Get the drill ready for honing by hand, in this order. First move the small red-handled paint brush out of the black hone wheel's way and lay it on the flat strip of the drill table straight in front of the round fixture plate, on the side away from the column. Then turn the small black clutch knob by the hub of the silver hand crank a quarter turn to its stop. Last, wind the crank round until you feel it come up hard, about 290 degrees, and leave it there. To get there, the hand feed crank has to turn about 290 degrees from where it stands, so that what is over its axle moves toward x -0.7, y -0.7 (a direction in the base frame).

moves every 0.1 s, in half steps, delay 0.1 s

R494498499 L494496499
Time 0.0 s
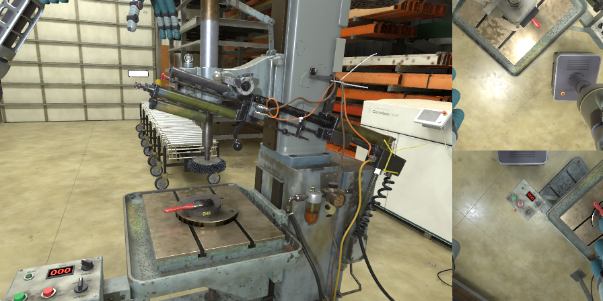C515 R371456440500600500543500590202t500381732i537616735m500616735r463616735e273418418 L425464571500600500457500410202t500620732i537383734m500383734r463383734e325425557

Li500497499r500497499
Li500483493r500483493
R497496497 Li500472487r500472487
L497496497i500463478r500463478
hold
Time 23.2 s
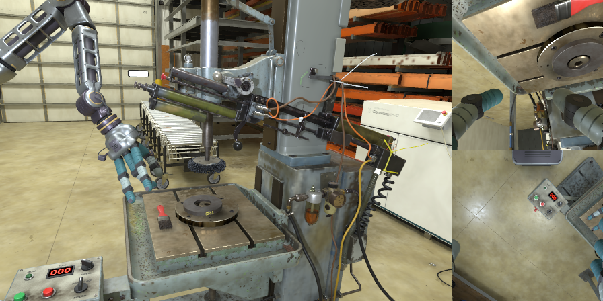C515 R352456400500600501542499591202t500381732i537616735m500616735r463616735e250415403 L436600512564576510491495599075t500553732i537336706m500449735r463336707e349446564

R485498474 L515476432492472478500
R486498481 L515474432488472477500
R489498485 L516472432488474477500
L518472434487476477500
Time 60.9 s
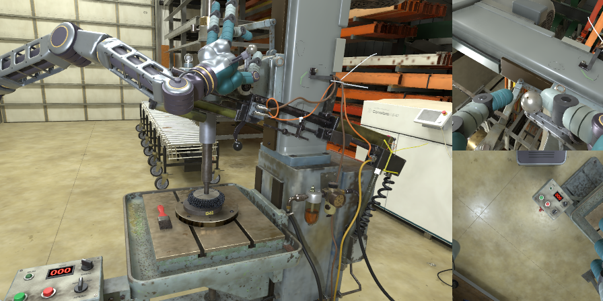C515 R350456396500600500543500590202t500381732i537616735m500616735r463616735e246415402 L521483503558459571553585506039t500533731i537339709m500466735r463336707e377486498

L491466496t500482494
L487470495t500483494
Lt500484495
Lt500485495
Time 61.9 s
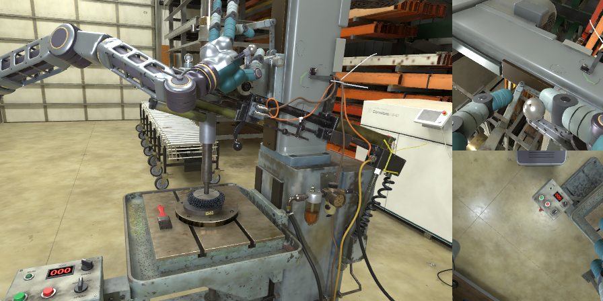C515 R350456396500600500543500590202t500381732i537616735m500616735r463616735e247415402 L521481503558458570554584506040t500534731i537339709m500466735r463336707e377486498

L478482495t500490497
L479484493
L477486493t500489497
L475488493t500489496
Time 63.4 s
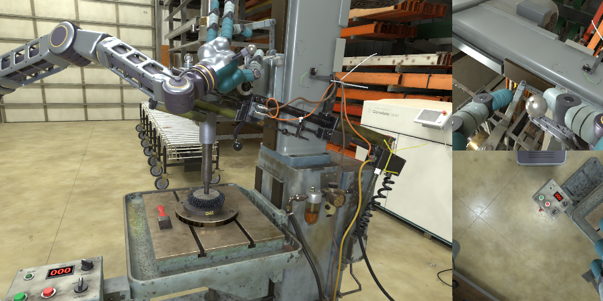C515 R350456396500600500543500590202t500381732i537616735m500616735r463616735e246415402 L520481503557457570555583506045t500539732i537339709m500466735r463336707e377485498

L473488490t500484494
L473488490t500483494
L473486490t500482494
L473486490t500481494
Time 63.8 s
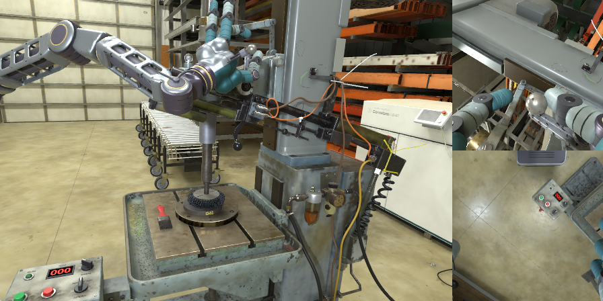C515 R350456396500600500543500590202t500381732i537616735m500616735r463616735e246415402 L519481503558457570554584506046t500540732i537339709m500466735r463336707e376484498

Lt500480494
hold
Lt500479493
L477482491
Lt500478493
Lt500477493
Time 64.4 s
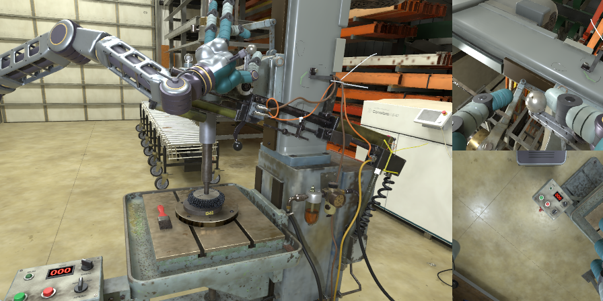C515 R350456396500600500543500590202t500381732i537616735m500616735r463616735e246415402 L519482502558458570554584506046t500540732i537339709m500465735r463336707e376483498

Lt500480493m500496500
L481482492t500487494m500491500
L487484493t500488494m500491500
L493486494t500489494
L499488496t500490495
L505488495t500491496
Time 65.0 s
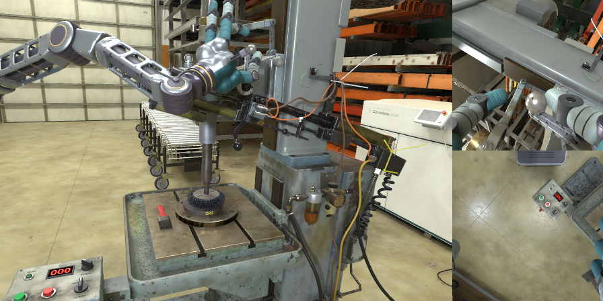C515 R349456396500600500543500590202t500381732i537616735m500616735r463616735e246415402 L519482503557458570554584506055t500540730i537339709m500457735r463336707e377486497

L509486496t500493497
L508486493t500496498
L506488493t500499500
L501490494t500502501
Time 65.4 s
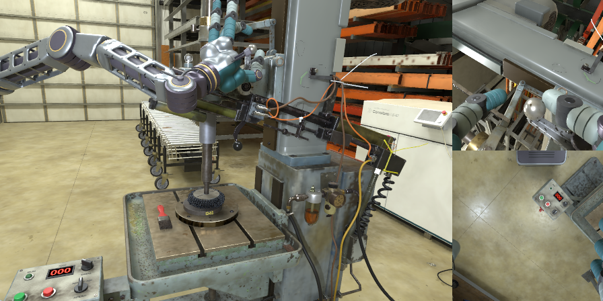C515 R349456395500600500543500590202t500381732i537616735m500616735r463616735e247415402 L522481502557458571554584507052t500536728i537339709m500456735r463336707e378490495

Lt500504502
Lt500508503
Lt500508503
Lt500508502m500499500
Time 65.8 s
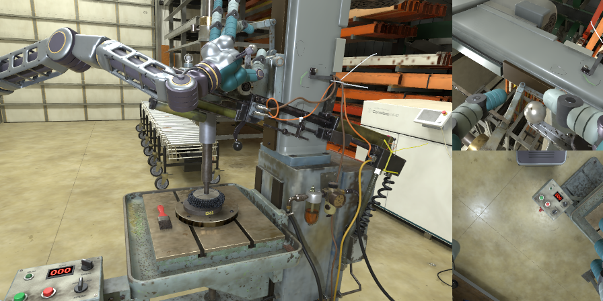C515 R349456395500600500543500590202t500381732i537616735m500616735r463616735e247415402 L522480502557458570554584506056t500541730i537339709m500456735r463336707e378490495

L499494494t500511501m500493500
L503494484502502502500t500514501m500488500
L506496471501502504500t500518500m500484499
L508496461501504506500t500519500m500482500
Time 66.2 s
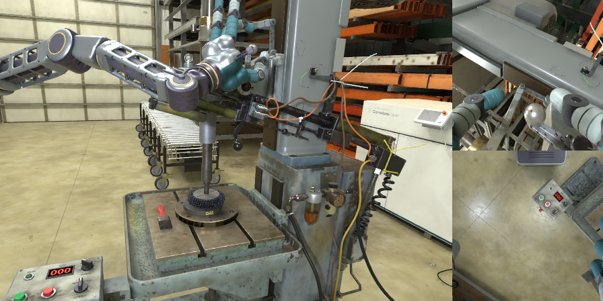C515 R349456395500600500543500590202t500381732i537616735m500616735r463616735e247415402 L524480500558458570553585507077t500554732i537339709m500448735r463336707e378492493

L501500445499506512500t500519500m500482500
L491500439501508516500t500519500m500482500
L477504436502510521500t500513500
L469504444501510523500e485448503
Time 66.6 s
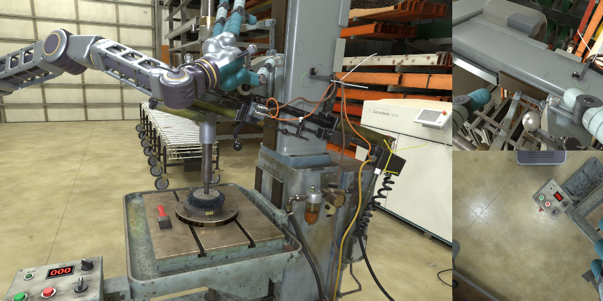C515 R349456395500600500543500590202t500381732i537616735m500616735r463616735e247415402 L524481486566465567543590505124t500577732i537339709m500424735r463336707e375487490

L465508445499508522500e482454506
L462510449500508520500
L457514452500506520500
L451516459500506518500
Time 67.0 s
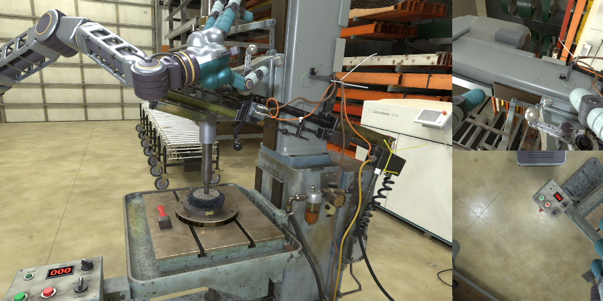C515 R349456395500600500543500590202t500381732i537616735m500616735r463616735e247415402 L517484476574473562531595504129t500580732i537339709m500422735r463336707e370474492

L447518462499504516500
L443518468499504516500
L443518468499504516500
L445518472499502516500
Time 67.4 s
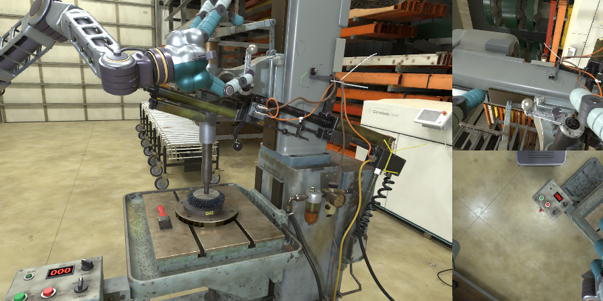C515 R349456395500600500543500590202t500381732i537616735m500616735r463616735e247415402 L507489467580482557519598504129t500580732i537339709m500422735r463336707e365463495

L452516477499500514500e492488500
L459512483499500512500
L470508489498500510500
L479504492499500506500
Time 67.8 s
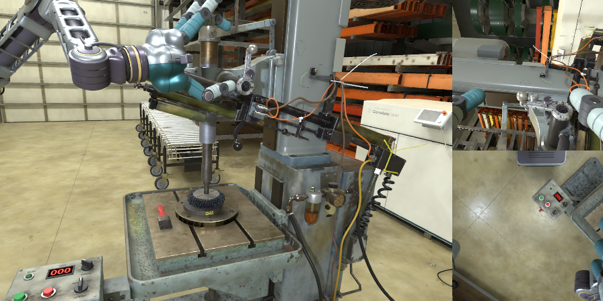C515 R349456395500600500543500590202t500381732i537616735m500616735r463616735e247415402 L497493462583490555510599504129t500580732i537338709m500422735r463336707e362458497

L488500498
hold
hold
hold
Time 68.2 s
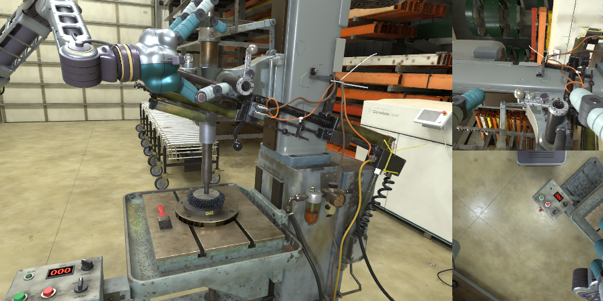C515 R349456395500600500543500590202t500381732i537616735m500616735r463616735e247415402 L496494461583491555508600503129t500580732i537338709m500422735r463336707e362458497

hold
hold
hold
hold
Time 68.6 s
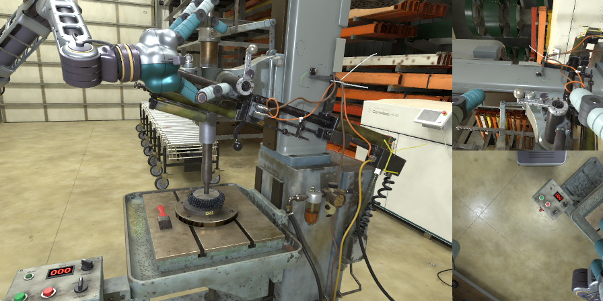C515 R349456395500600500543500590202t500381732i537616735m500616735r463616735e247415402 L496494461583491555508600503129t500580732i537338709m500422735r463336707e362458497

hold
hold
hold
hold
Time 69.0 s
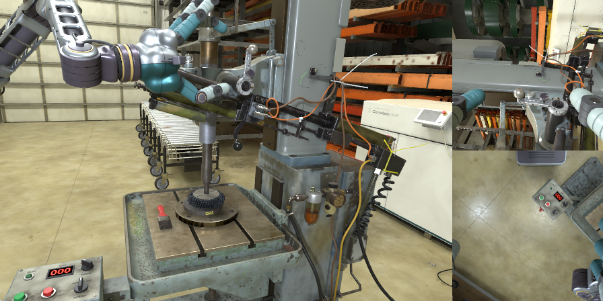C515 R349456395500600500543500590202t500381732i537616735m500616735r463616735e247415402 L496494461583491555508600503129t500580732i537338709m500422735r463336707e362458497

done
